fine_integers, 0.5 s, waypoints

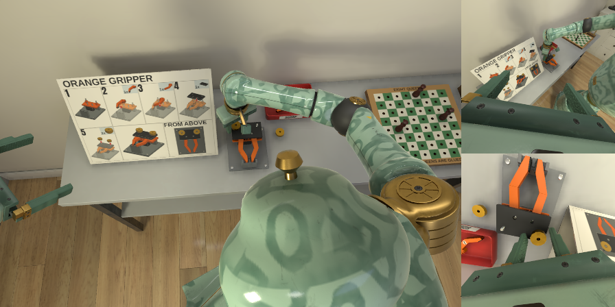R 504 -163 83, 0 0 -100, -5 100 0, 44. L 423 267 466, 27 -77 -57, -96 -24 -13, 110. Base. Camera 97 67 993, 34 -17 -93, -47 -88 -1
50413,-16292,8268,718,-31401,-34,4423,42304,26663,46594,18685,-15585,10887,11000,0,0,0

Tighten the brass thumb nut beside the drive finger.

50431,-16272,8237,5600,-30904,-24,1625,42286,26670,46634,18754,-15435,10914,11000,24,15,5
